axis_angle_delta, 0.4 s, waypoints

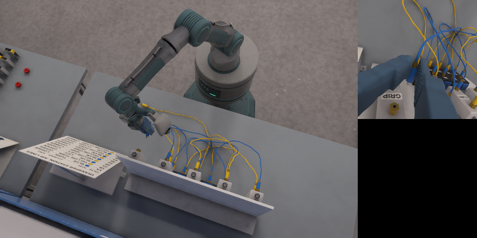R 627 14 248, -10 30 -95, -34 88 32, 9. Base. Camera 866 412 1437, -27 -26 -93, -60 80 -5

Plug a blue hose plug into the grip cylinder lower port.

position: 4.0 0.2 -6.7; rotation: -0.09 -0.11 -0.99 3.2; gripper: 0.5
base: 0.0 0.0 0.0
